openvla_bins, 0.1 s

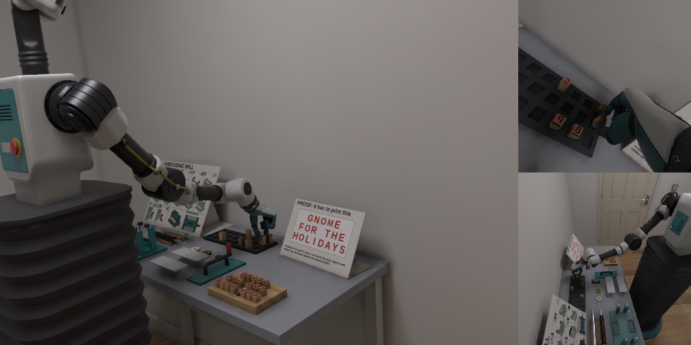R 11 228 1637, 8 98 20, 70 -20 69, 4, tips 15 34 124, 16 61 125, 7 44 70, -10 40 61, -21 39 56. Base. Camera 595, -8 -98 -20

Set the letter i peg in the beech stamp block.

128 120 125 128 128 128 0 128 128 128 128 128 128 128 128 127 128 128 127 128 129 128 128 128 128
